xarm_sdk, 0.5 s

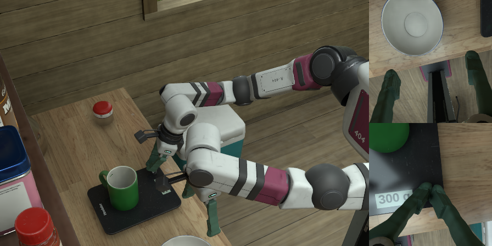R 511 -378 958, 38 -14 -91, -35 -94 0, 0. L 521 -81 1105, 0 0 -100, 0 -100 0, 100. Camera 848 470 1962, -34 -65 -68, -89 46 0
right.set_servo_cartesian([510.5, -377.6, 958.1, -179.9, -24.1, -20.3])
right.set_gripper_position(0)
left.set_servo_cartesian([521.5, -81.2, 1105.3, 179.9, 0.2, 0.0])
left.set_gripper_position(850)

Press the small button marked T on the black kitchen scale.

right.set_servo_cartesian([510.2, -378.7, 940.2, -179.9, -23.9, -20.1])
left.set_servo_cartesian([521.4, -81.4, 1105.4, 179.9, 0.1, 0.0])
